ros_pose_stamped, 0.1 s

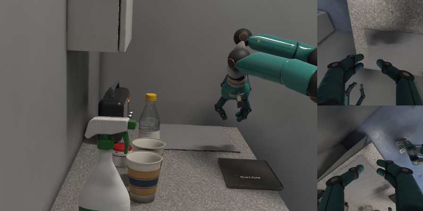R 446 -578 128, 8 14 -99, -83 55 1, 29, tips 0 -24 145, 12 23 147, -12 23 147. L 500 -308 122, -6 -49 -87, 100 3 -9, 29, tips 0 24 145, 12 -23 147, -12 -23 147. Camera 783 1168 503, -2 -97 -24, -100 1 5
right_pose: {position: {x: 0.4456, y: -0.5776, z: 0.1275}, orientation: {x: -0.472, y: 0.878, z: 0.042, w: 0.066}}
right_gripper: {position: 0.0293}
right_thumb: {thumb_x: 0.0000, thumb_y: -0.0236, thumb_z: 0.1451}
right_index: {index_x: 0.0115, index_y: 0.0227, index_z: 0.1466}
right_middle: {middle_x: -0.0115, middle_y: 0.0227, middle_z: 0.1465}
left_pose: {position: {x: 0.4995, y: -0.3077, z: 0.1220}, orientation: {x: 0.666, y: 0.702, z: -0.204, w: 0.150}}
left_gripper: {position: 0.0291}
left_thumb: {thumb_x: 0.0000, thumb_y: 0.0236, thumb_z: 0.1451}
left_index: {index_x: 0.0115, index_y: -0.0226, index_z: 0.1466}
left_middle: {middle_x: -0.0115, middle_y: -0.0226, middle_z: 0.1466}

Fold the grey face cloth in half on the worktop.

right_pose: {position: {x: 0.4699, y: -0.5744, z: 0.1155}, orientation: {x: -0.570, y: 0.820, z: 0.027, w: 0.053}}
right_gripper: {position: 0.0295}
right_thumb: {thumb_x: 0.0000, thumb_y: -0.0239, thumb_z: 0.1452}
right_index: {index_x: 0.0115, index_y: 0.0231, index_z: 0.1466}
right_middle: {middle_x: -0.0115, middle_y: 0.0231, middle_z: 0.1466}
left_pose: {position: {x: 0.4994, y: -0.3078, z: 0.1220}, orientation: {x: 0.666, y: 0.702, z: -0.204, w: 0.150}}
left_gripper: {position: 0.0298}
left_thumb: {thumb_x: 0.0000, thumb_y: 0.0239, thumb_z: 0.1452}
left_index: {index_x: 0.0115, index_y: -0.0225, index_z: 0.1461}
left_middle: {middle_x: -0.0115, middle_y: -0.0225, middle_z: 0.1461}
